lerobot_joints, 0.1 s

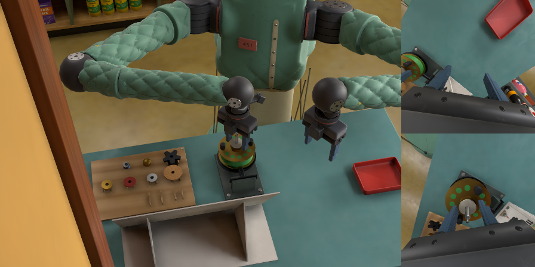R joints 103 34 -85 117 -75 96 -66, 624 -25 118, 0 -1 -100, 50 87 0, 48. L joints 107 49 -83 110 108 -104 25, 689 214 203, 0 0 -100, 62 79 0, 75. Torso joints 454. Camera 1808 104 1514, -65 -13 -75, -16 99 -4
{"right_j1.pos": 102.8, "right_j2.pos": 34.1, "right_j3.pos": -84.9, "right_j4.pos": 116.9, "right_j5.pos": -75.5, "right_j6.pos": 96.2, "right_j7.pos": -65.9, "right_grip.pos": 44, "left_j1.pos": 107.3, "left_j2.pos": 49.2, "left_j3.pos": -83.2, "left_j4.pos": 109.8, "left_j5.pos": 107.6, "left_j6.pos": -104.3, "left_j7.pos": 25.5, "left_grip.pos": 68, "t1.pos": 454.1}

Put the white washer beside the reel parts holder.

{"right_j1.pos": 102.7, "right_j2.pos": 34.0, "right_j3.pos": -84.9, "right_j4.pos": 116.9, "right_j5.pos": -75.5, "right_j6.pos": 96.2, "right_j7.pos": -65.9, "right_grip.pos": 39, "left_j1.pos": 107.3, "left_j2.pos": 49.2, "left_j3.pos": -83.2, "left_j4.pos": 109.8, "left_j5.pos": 107.6, "left_j6.pos": -104.3, "left_j7.pos": 25.5, "left_grip.pos": 68, "t1.pos": 454.1}
